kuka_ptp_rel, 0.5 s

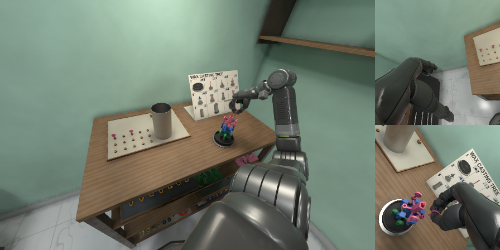R joints -22 57 82 101 75 -103 -26, 241 -644 196, 4 -10 -99, 100 -1 4, 1, tips 15 38 124, 23 54 125, 7 54 125, -10 43 56, -22 42 51. L joints 140 20 -67 88 97 -115 71, 367 50 510, 0 0 -100, -100 0 0, 96, tips 15 12 123, 21 -106 124, 4 -106 125, -13 -107 122, -28 -104 102. Torso joints 250. Head -49 37. Camera 95 -68 530, 48 -60 -64, -75 -66 6

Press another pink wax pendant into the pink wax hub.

R: PTP_REL {A1 -0.39, A2 -1.48, A3 -0.59, A4 0.59, A5 -0.34, A6 1.08, A7 -0.66}
R: GRIP(0.0)
R: SET_middle({middle_x -0.1, middle_y -2.0, middle_z -1.2})
L: PTP_REL {A1 -0.06, A2 0.04, A3 -0.01, A4 0.11, A5 0.01, A6 0.03, A7 0.06}
